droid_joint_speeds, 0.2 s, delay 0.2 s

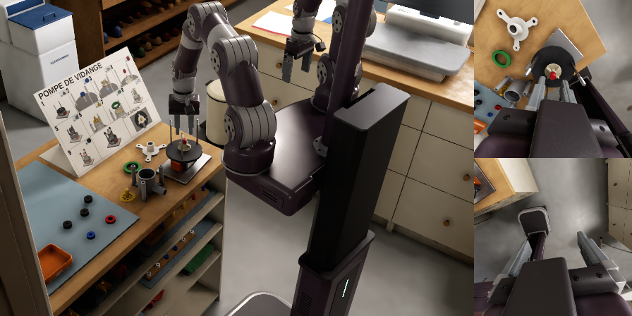R joints 28 -7 30 125 0 32 -28, 278 -307 310, 0 0 -100, 0 -100 0, 94. L joints -22 40 30 81 0 29 -22, 454 31 153, -1 0 -100, -68 -73 0, 32. Torso joints 890. Base. Camera -576 998 1159, 50 -61 -62, -74 -67 6

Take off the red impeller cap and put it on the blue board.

[0.00, 0.00, 0.00, 0.00, 0.00, 0.00, 0.00, 0.00, 0.01, 0.12, 0.01, -0.09, 0.00, -0.04, -0.01, 0.66, 0.000, 0.000, 0.000, 0.00]
